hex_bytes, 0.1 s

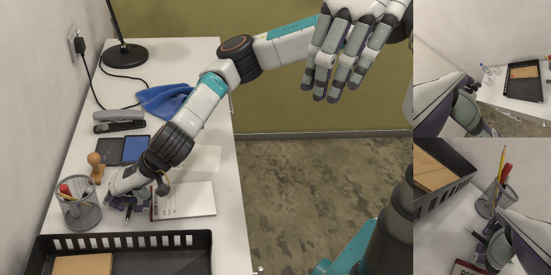R -178 727 625, 0 100 0, -100 0 5, 6, tips 18 30 105, 18 65 105, 6 36 87, -8 32 78, -18 32 71. L 154 242 430, 0 100 0, 68 0 73, 93, tips 15 10 122, 21 -103 119, 4 -105 123, -13 -106 119, -28 -102 98. Camera 724, 0 63 78, 100 0 0

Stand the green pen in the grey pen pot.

800800800800800800FAF80082680C8007DA800800800800800800800800800800800800800800800800000800800800800800800800800800800800800800800800
